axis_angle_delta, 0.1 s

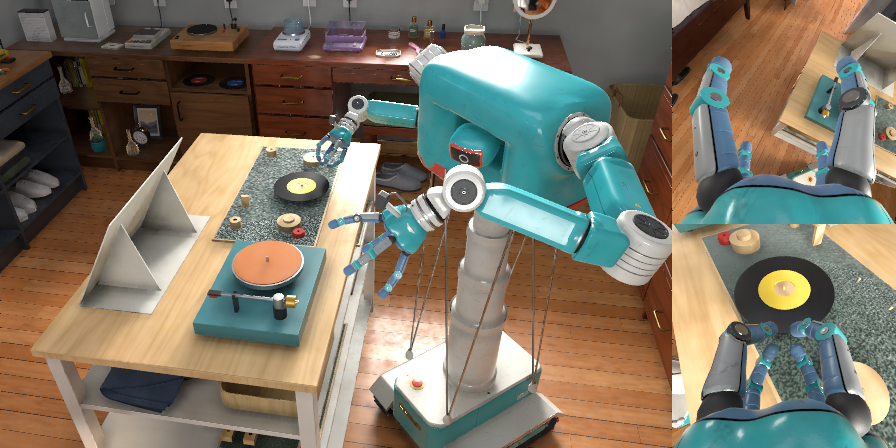R 208 -544 63, 80 29 -53, -11 -79 -60, 24, tips 0 -19 123, 18 0 123, 0 19 123, -19 0 123. L 592 259 374, 71 -35 -60, 24 -68 69, 126, tips 0 73 123, 73 0 123, 0 -73 123, -73 0 123. Base. Camera 1029 941 1026, -41 -71 -58, -86 52 -3

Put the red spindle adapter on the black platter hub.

right position: -0.1 0.0 0.5; rotation: 0.65 -0.64 0.41 0.1; thumb: 0.0 0.0 0.0; index: 0.0 0.0 0.0; middle: 0.0 0.0 0.0; ring: 0.0 0.0 0.0
left position: 0.0 0.0 0.0
base: 0.0 0.0 0.0
